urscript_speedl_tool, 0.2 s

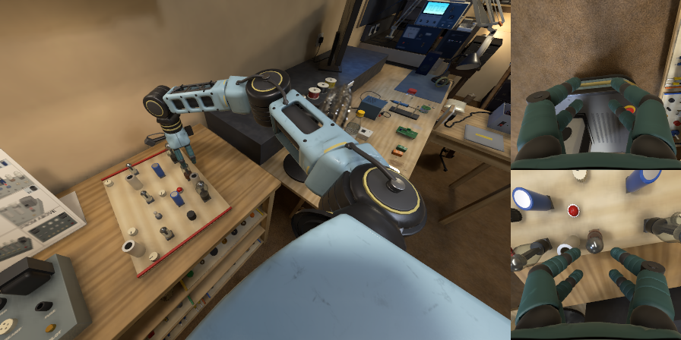R -257 459 442, 0 100 0, -52 0 85, 40, tips 19 -28 131, 19 28 131, -19 28 131, -19 -28 131. L -214 981 -309, 7 99 -7, -60 10 79, 40, tips 19 28 131, 19 -28 131, -19 -28 131, -19 27 131. Base. Head -47 50. Camera 1399, 0 77 64, 100 0 0

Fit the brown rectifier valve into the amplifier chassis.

speedl(in_tool([0.004, 0.000, 0.085, 0.00, 0.00, 0.00]), a=5) # right
rq_move(163) # right
set_thumb([0.000, 0.000, 0.000]) # right
set_index([0.000, 0.000, 0.000]) # right
set_middle([0.000, 0.000, 0.000]) # right
set_ring([0.000, 0.000, 0.000]) # right
speedl(in_tool([0.000, 0.000, 0.000, 0.00, 0.00, 0.00]), a=5) # left
rq_move(164) # left
set_thumb([0.000, 0.000, 0.000]) # left
set_index([0.000, 0.000, 0.000]) # left
set_middle([0.000, 0.000, 0.000]) # left
set_ring([0.000, 0.000, 0.000]) # left
set_base([0.000, 0.000, 0.00])
set_head([0.00, 0.00])
